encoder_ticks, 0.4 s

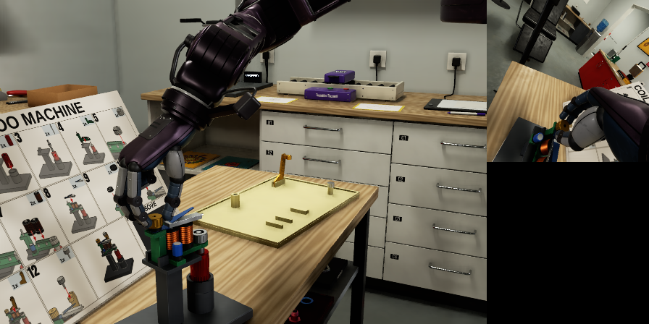R joints 60 17 -88 92 31 -61 57, 501 78 171, 0 -1 -100, 88 48 -1, 16, tips 13 24 104, 20 53 105, 5 54 105, -8 36 47, -18 35 43. Torso joints 889. Base. Camera 435 683 402, -6 -96 -27, -100 7 0
2735,2237,1043,3092,2399,1349,2695,16,13,24,104,20,53,105,5,54,105,-8,36,47,-18,35,43,889,0,0,2048

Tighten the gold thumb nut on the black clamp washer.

2848,2257,935,2966,2926,1624,1975,33,13,16,104,20,63,105,5,63,105,-8,34,52,-18,34,46,889,0,0,2048
